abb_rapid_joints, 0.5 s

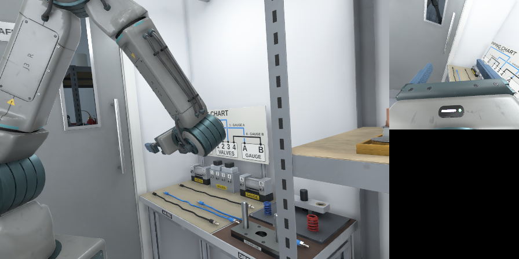R joints 83 24 20 127 67 90 8, 375 -201 324, 71 70 -7, 66 -64 38, 110. Torso joints 539. Base. Camera -249 -489 389, 95 31 -8, 30 -95 -8
MoveAbsJ [82.9,24.2,19.5,127.2,67.4,89.5,8.0], vmax, fine, tool0;
g_MoveTo 110.0;
Set_torso [538.9];
Set_base [0.0,0.0,0.0];

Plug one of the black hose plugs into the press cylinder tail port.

MoveAbsJ [83.0,24.2,19.5,127.3,67.3,89.6,7.9], vmax, fine, tool0;
Set_base [115.8,0.1,0.0];
